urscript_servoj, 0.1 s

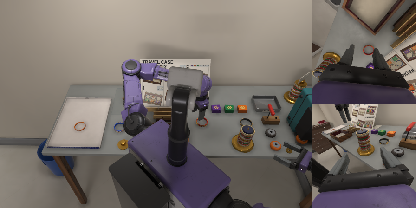R joints 82 45 73 59 152 92 -138, 583 -179 877, -8 98 -21, 100 8 0, 94. L joints 120 61 64 121 -47 -100 71, 432 226 916, 1 0 -100, 26 96 0, 55. Torso joints 671. Base. Camera -271 -296 1858, 44 55 -71, 76 -65 -2
servoj([1.4284, 0.7797, 1.2713, 1.0376, 2.6536, 1.5991, -2.4077]) # right
rq_move(0) # right
servoj([2.0967, 1.0595, 1.1105, 2.1057, -0.8223, -1.7389, 1.2421]) # left
rq_move(105) # left
set_torso([0.671])
set_base([0.000, 0.000, 0.0000])

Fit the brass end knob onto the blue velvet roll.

servoj([2.1503, 1.1651, 1.0466, 2.1658, -0.8362, -1.7661, 1.4040]) # left
rq_move(109) # left
set_base([0.000, 0.000, 0.0001])
